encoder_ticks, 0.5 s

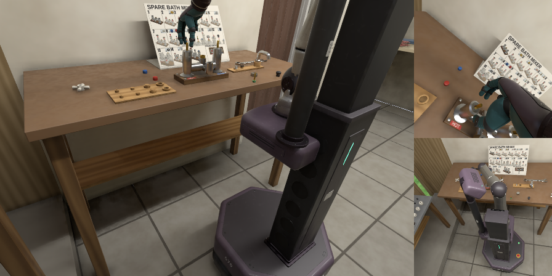R joints 7 -2 39 103 -24 48 44, 457 197 994, 1 0 -100, 100 0 1, 45, tips 15 17 125, 24 76 125, 6 77 125, -10 41 66, -21 39 59. Torso joints 511. Base. Camera -363 669 1151, 68 -50 -53, -56 -83 5
2124,2030,2487,3225,1770,2592,2547,45,15,17,125,24,76,125,6,77,125,-10,41,66,-21,39,59,511,0,0,2048

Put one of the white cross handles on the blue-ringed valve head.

2124,2021,2482,3194,1792,2624,2519,45,15,17,125,24,76,125,6,77,125,-10,41,66,-21,39,60,511,0,0,2048
